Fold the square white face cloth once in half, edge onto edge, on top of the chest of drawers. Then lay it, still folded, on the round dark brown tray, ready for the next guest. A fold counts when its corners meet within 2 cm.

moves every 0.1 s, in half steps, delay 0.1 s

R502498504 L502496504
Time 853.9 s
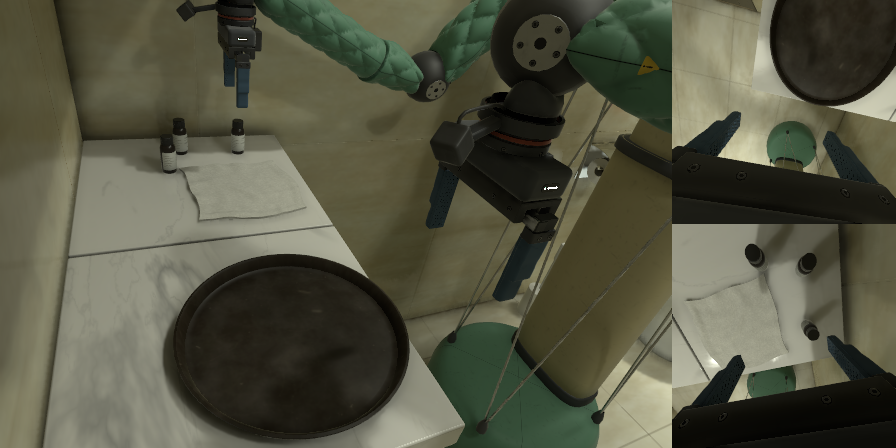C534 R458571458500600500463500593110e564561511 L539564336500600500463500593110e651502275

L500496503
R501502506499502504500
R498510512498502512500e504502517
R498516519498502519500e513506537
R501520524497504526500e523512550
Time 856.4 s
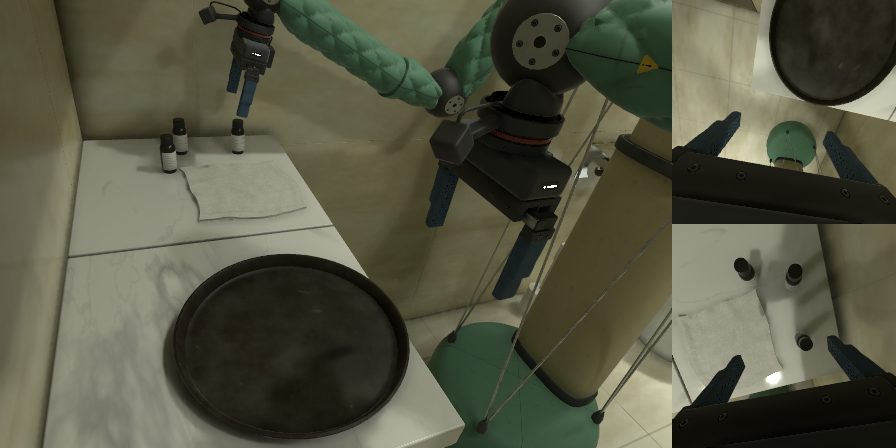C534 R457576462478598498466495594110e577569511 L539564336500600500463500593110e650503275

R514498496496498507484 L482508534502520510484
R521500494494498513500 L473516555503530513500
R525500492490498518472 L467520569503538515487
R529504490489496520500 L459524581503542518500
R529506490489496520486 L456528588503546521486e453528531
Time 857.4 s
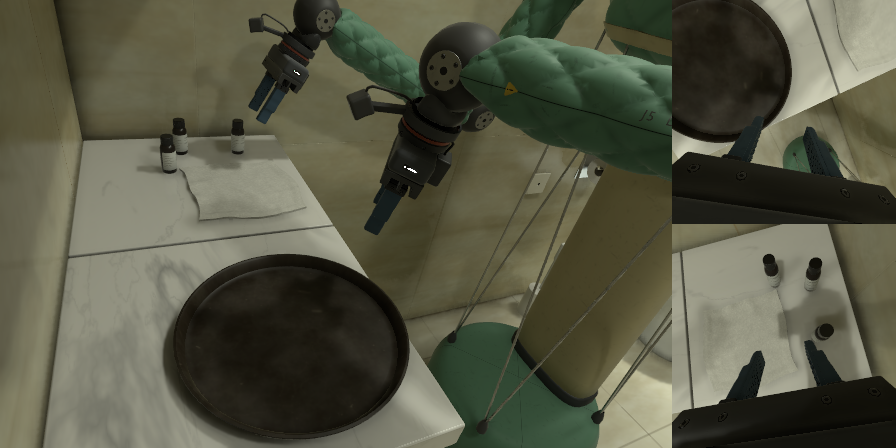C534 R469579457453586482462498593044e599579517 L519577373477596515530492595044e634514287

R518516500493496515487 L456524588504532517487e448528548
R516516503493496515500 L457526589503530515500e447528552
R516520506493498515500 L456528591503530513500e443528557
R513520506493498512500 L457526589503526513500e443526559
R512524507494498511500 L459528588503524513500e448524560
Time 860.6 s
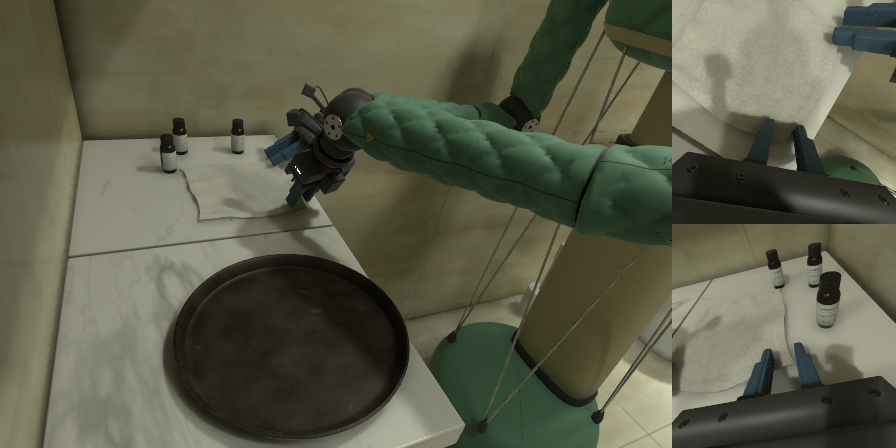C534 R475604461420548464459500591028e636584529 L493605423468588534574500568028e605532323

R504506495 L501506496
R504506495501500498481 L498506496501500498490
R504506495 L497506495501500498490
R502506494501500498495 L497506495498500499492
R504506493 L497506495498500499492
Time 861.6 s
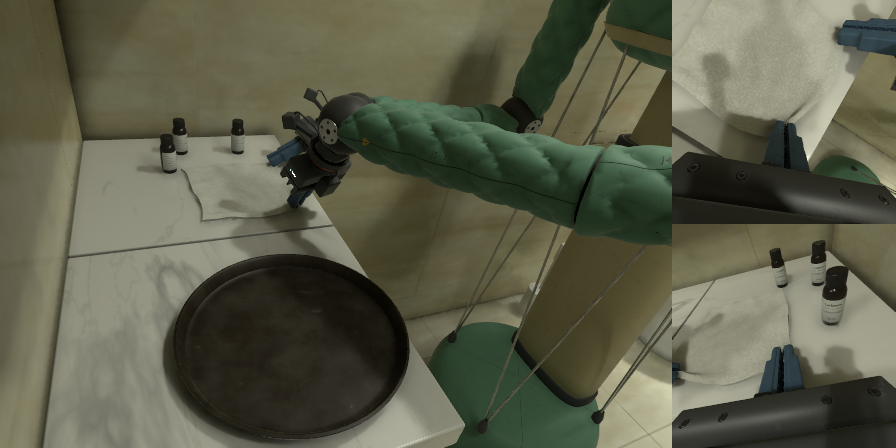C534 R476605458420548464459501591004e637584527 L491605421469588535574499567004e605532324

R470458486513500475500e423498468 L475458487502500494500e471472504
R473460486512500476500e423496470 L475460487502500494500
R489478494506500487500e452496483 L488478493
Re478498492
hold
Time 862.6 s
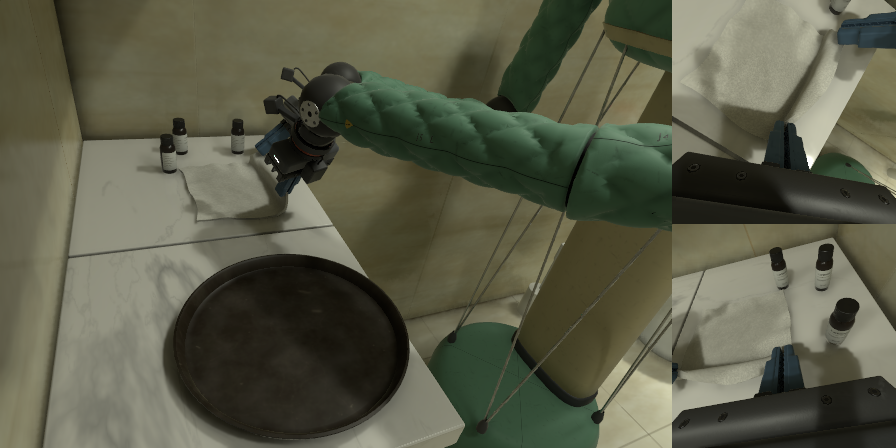C534 R470598456431565468459500591004e624584522 L486598419472589536574495567004e601527323

R439452473516500464500 L445450473503500490500
R444472474516500464500 L448472475505500491500
R444490474516500464500 L446488474504500493500
R448506475516500464500 L449508474504500493500
R451518478516500464500 L454520477504500493500
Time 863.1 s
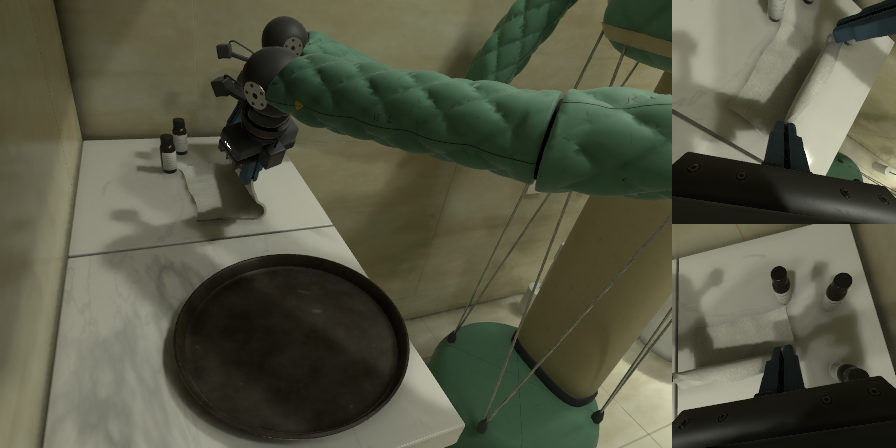C534 R453591449456587480459500591004e592577511 L470591412480589540573486567004e592521328

R454524480516500464500 L457526477504498493500
R463526482516500464500 L464528481504498493500e459494562
R472524484516500464500 L470528483504500493500
R487522494515500466500 L477524487504500493500
R499522502515500469510 L486524491502500491510
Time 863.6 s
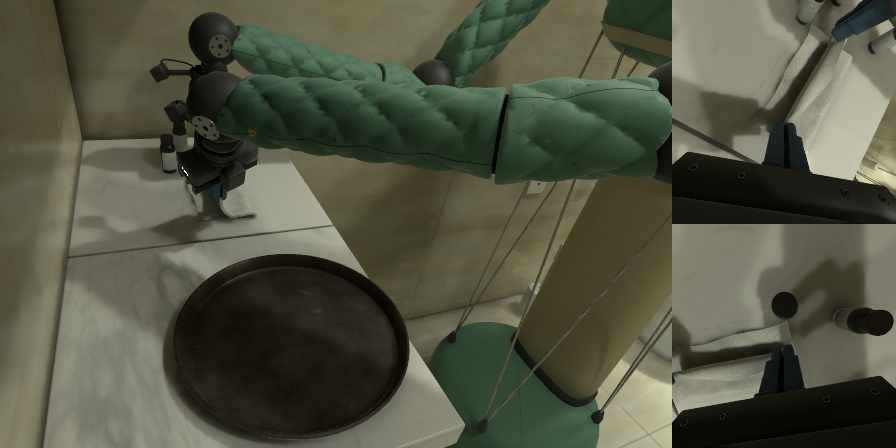C534 R442599444488599494459501591004e566563498 L459599406487589544571478566004e584520339

R503512503511500480500 L494512495501500496509
R501500498504500493516 L497500495500500500515
R500494497 L497494495
R498488496 L492490494499500502507
R497482495 L485486490
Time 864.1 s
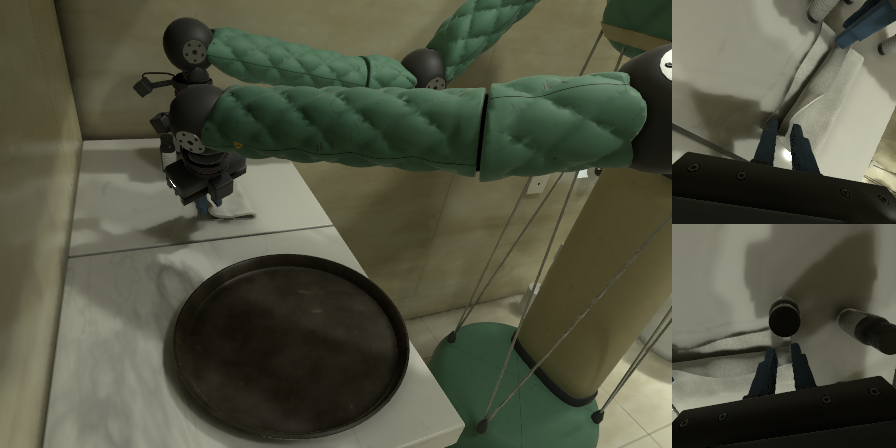C534 R441601444501600500459500591020e558557494 L456602405489589545571475566021e581520345

R498476493500500503503 L480478489498496499500
R499470494498500506500 L489466494496486499500
R503466497496500507500 L500458500493476499504
R506468499497500510500 L507462501493470499500
R507476501495500512504 L510472503491468498500
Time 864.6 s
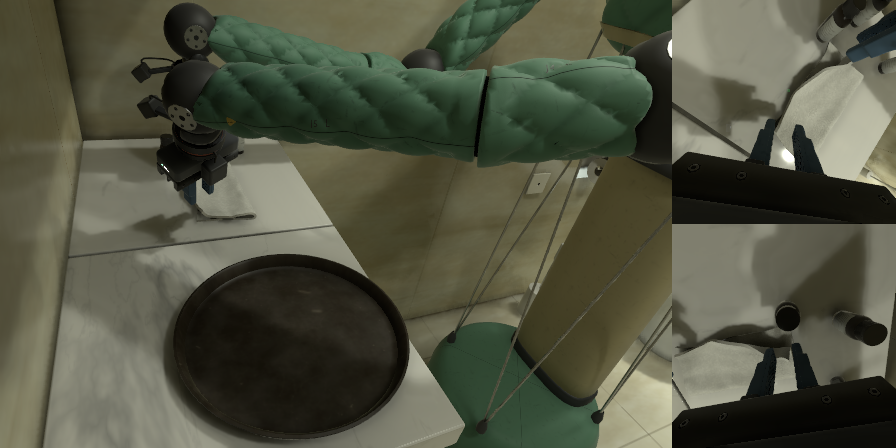C534 R440595443496600498459500591023e559557494 L453595404485591539562477576025e580517344

R506488502494500511500 L512486505491468498500e493490502
R504492501494500511503 L511490509491468498505
R504494501497500510500 L512496510493470496500
R507496501497500510500 L515498510493470496500
R507496501495500512500 L516496508491470498500
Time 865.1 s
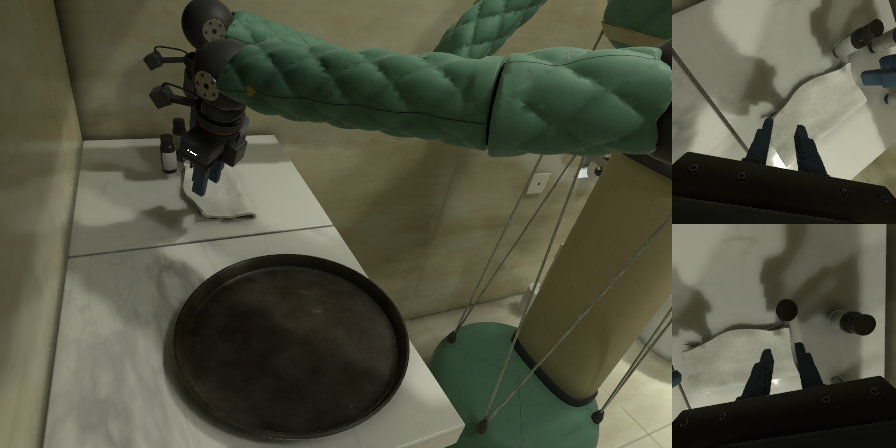C534 R441593444486599494459500591030e563561497 L455593406477594526536483592030e581515338

R509496502495500512505 L519494508493470499505
R512496502494500511500 L522496511493468499500
R510496500495500509500 L520498511491470498500
R506496499498500506500 L514498509494482498500
R503498500 L506498502
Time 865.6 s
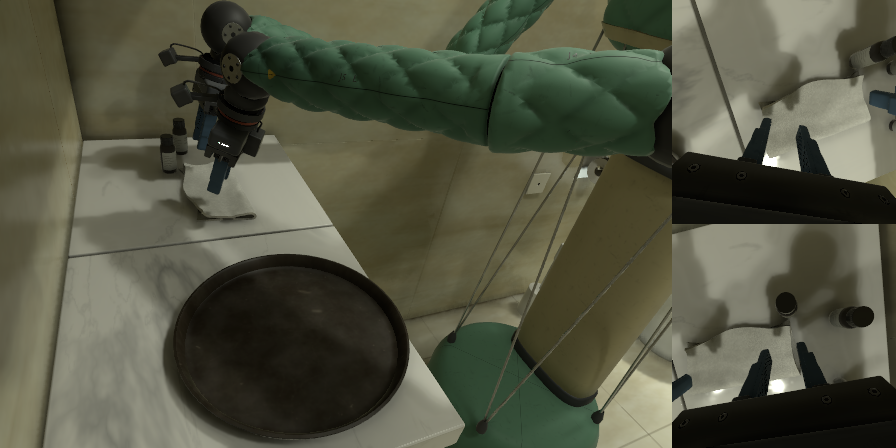C534 R443592444477597489459500591035e570565500 L459592409473596512509490599035e582516338

hold
hold
R501510496 L499510494497486500500e485500524
R499524492 L496522492493472499500
R497534487 L494532492491468498500
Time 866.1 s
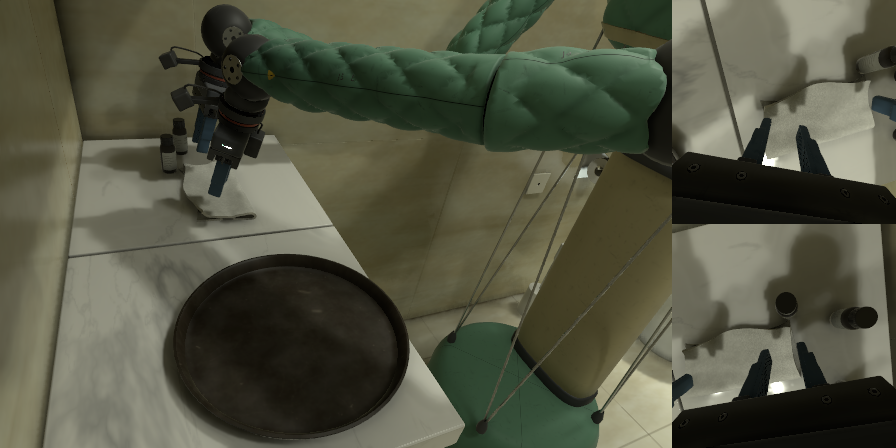C534 R443595443477597489459500591035e570565500 L459595408473596508500492600035e581516339

R496534486 L492536491491468498500
R497532487 L495534491491468498500
R499526492 L498526493491470498500
R503526497 L501526496493482499500
R504526498499500502489 L504526498497494500489
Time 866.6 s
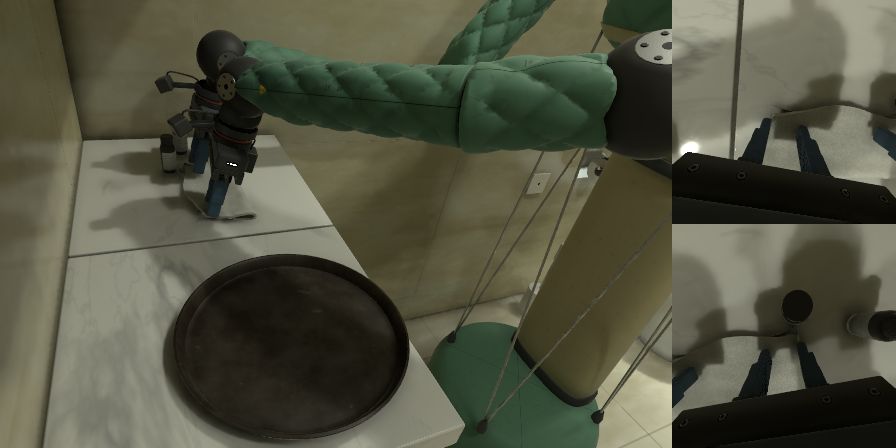C534 R441604441477597489459500591035e570565498 L457604406475597493472500596035e578518348

R505518497 L503516500
R507512495500500500490 L503512500500500500490
R505512494 L500512500500502500490
R501512496503500500490 L500512500498502499490
R503512497503500500490 L502512501498500499490
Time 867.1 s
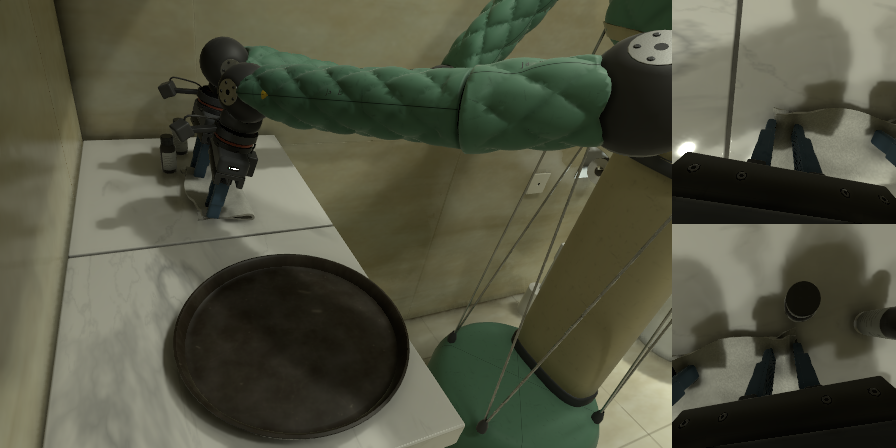C534 R442606440476596488459501591025e571565498 L456606407474596493472499596017e578520351

R503512497501500498490 L501512498498500499492
R503510497501500498490 L501510498498500499493
R504508498503500500491 L503508497498500499494
R504498498502500501491 L503500497500500500495
R504486498500500500493 L504488495500500500495e491490505
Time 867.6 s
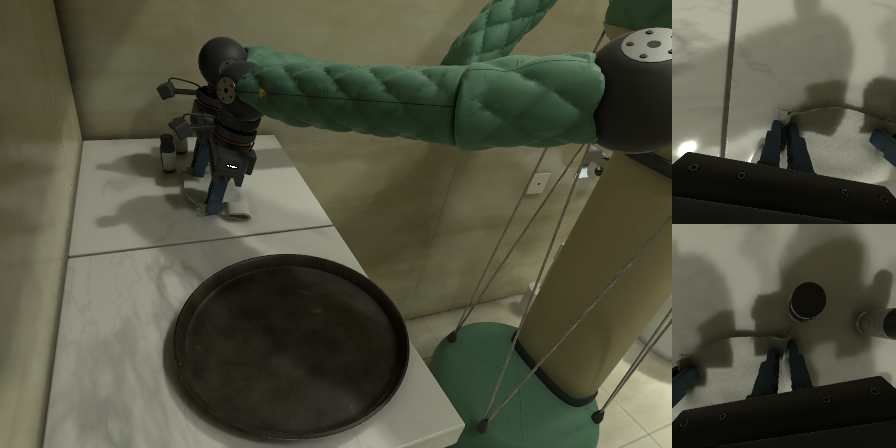C534 R442606439477597489459500591010e570565497 L456606408475597493471500596010e577520353

R503472500500500500495 L504472495498500499495
R503460500 L504460495
R506466502 L505468497
R506482502 L508482496
hold
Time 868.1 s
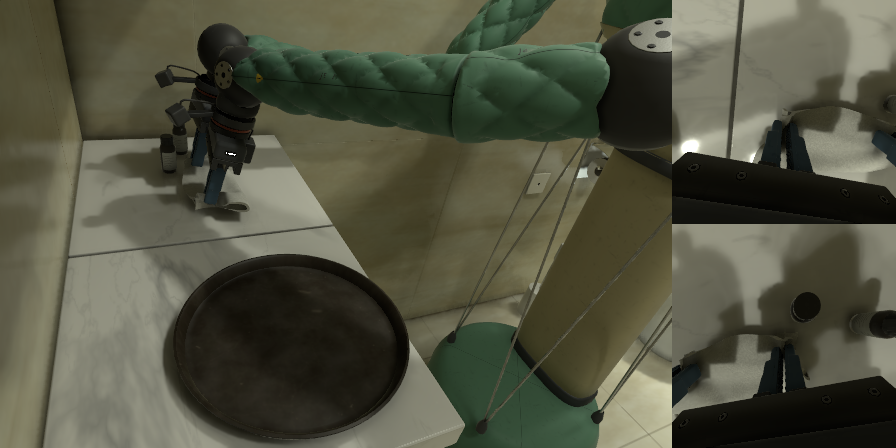C534 R442600439477597489459501591005e570565497 L456600408475597493471500596008e577517349

hold
hold
hold
R506484492 L506486489
R512470482 L512472482
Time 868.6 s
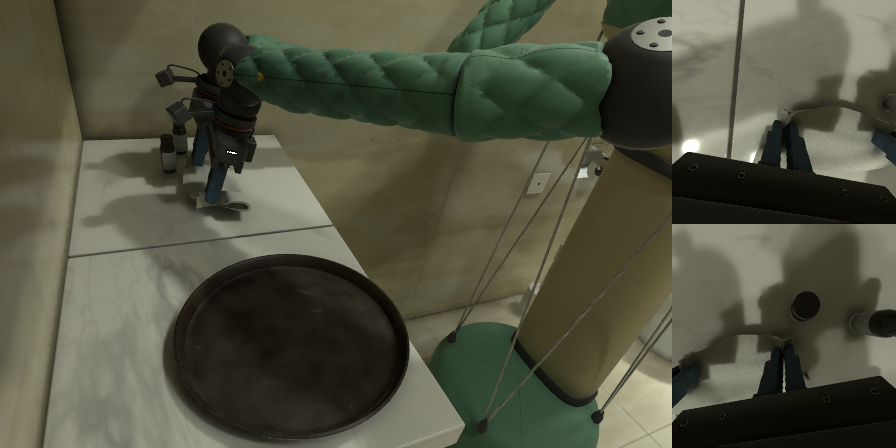C534 R442600439477597489459501591005e570565497 L456600408475597493471500596008e577516349

R522466461 L522466461
R531466443 L533468441
R541472425 L541474422e528494438
R546478416 L546480413e535492433
R549486413 L547484409e540494432
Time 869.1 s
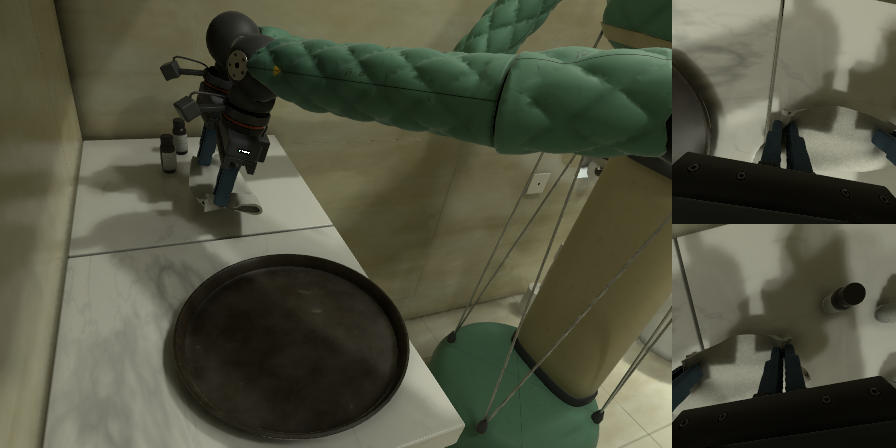C534 R450593424477597489459501591005e572566491 L463593394475597492471500596008e583515335

R547488412 L548488410e543496435
R549492413 L548490410e545498439
R549492413 L548492410e548496441
R550494411 L550494409500500500500e548494441
R546496413 L549496413e546494447
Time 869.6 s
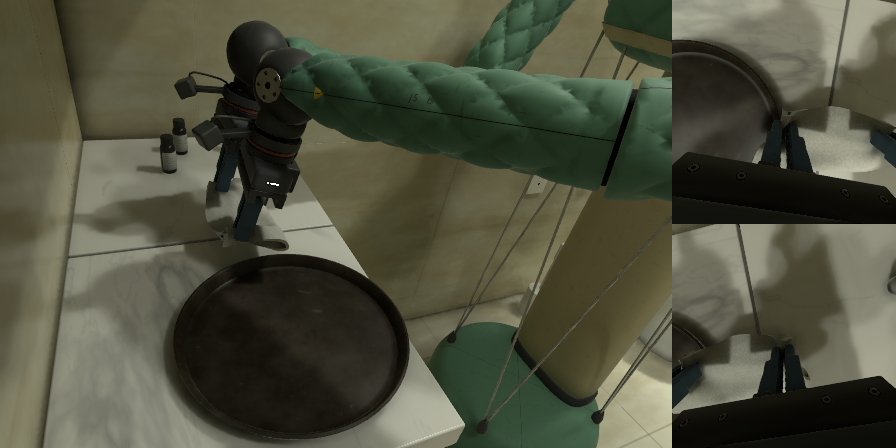C534 R463591400477597489459500591005e578566478 L476591369475597493471500596008e597513314

R546496413 L549498413e548494451
R546496416 L549498413e548494454
R549498413 L550500411e550494455
R546500416 L546500416e547494461
R547502415 L547502412e547492461
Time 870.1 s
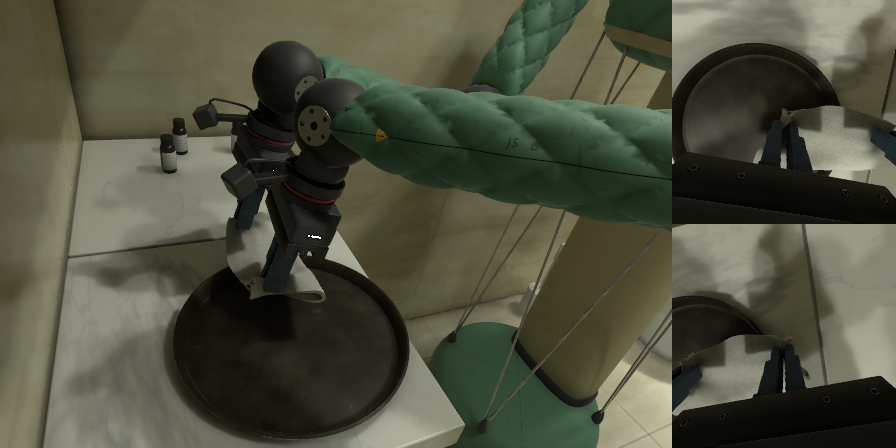C534 R476591375477597489459500591005e583564464 L489591345475597493471500596008e613510297

R544504422e494476454 L545504418e545492467
R539508431e480476471 L540510429e538498477
R528514448e481478476 L532514446e526502485
R519522471 L520520470
R510520488 L510518485
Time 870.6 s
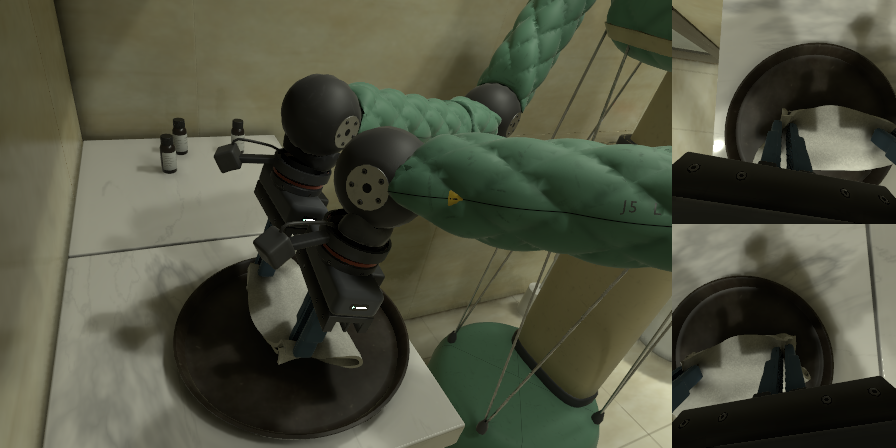C534 R486594356477597489459500591005e584561455 L499594326475597493471500596008e627508287

R504512498 L504510495
hold
hold
hold
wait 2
R502508504 L502508504
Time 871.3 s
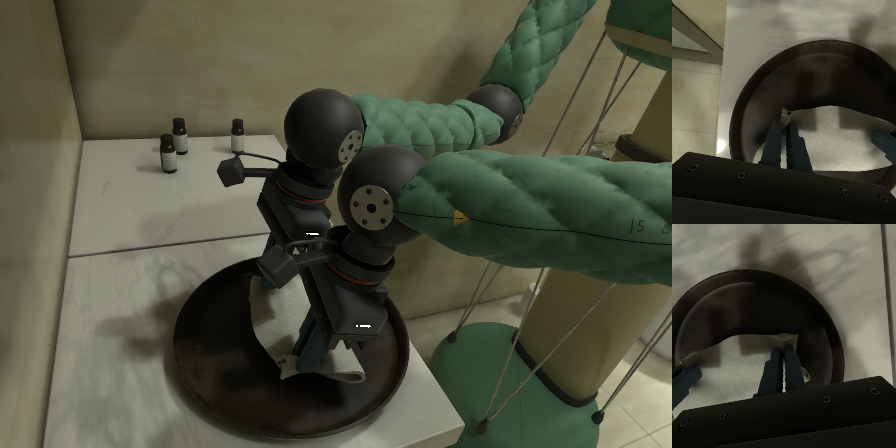C534 R486597355477597489459500591005e585561454 L500597324475597493471500596008e629508287

R505518507 L506518505
R506524508 L508522506
R508520506 L509520505
R508516506 L509518505
R506512505500500500510 L507512504500500500510
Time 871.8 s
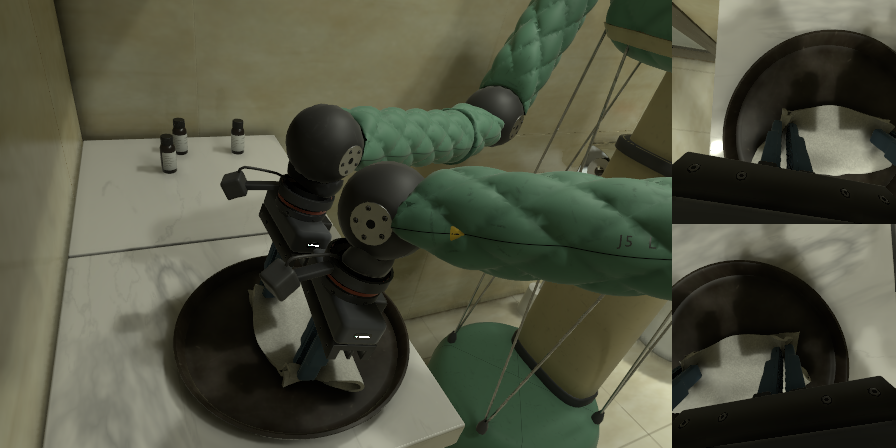C534 R487602355477597489459500591005e586562455 L501602325475597493471500596008e629511288

R502506507500500500509 L506504499500500500506
R499502507500500500523 L505502497500500500520
R498498509 L504500495
R497496513500500500518 L504496493498500499518
R498488512 L505488494
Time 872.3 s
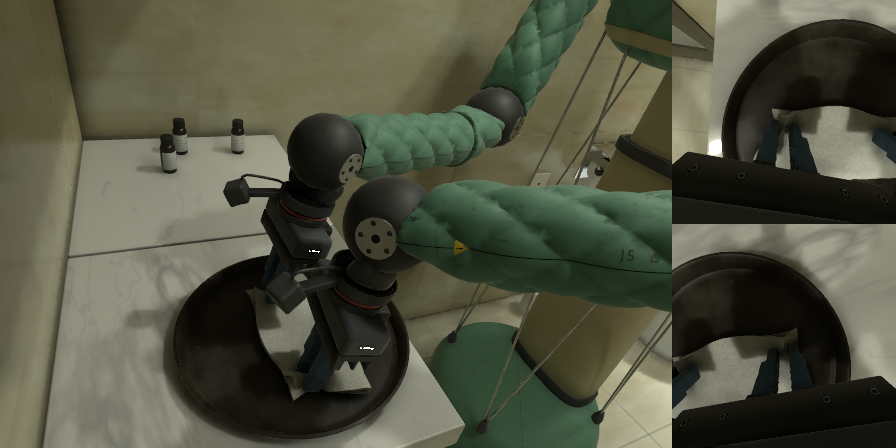C534 R488604357477597489459500591022e587563456 L502604324475597493471499596024e630512288

R499478507 L504478498
R504458508 L507458501
R510438513 L513438503e504476485
R519424518 L526424506e511468478
R529420521 L537418512500500500500e519470477
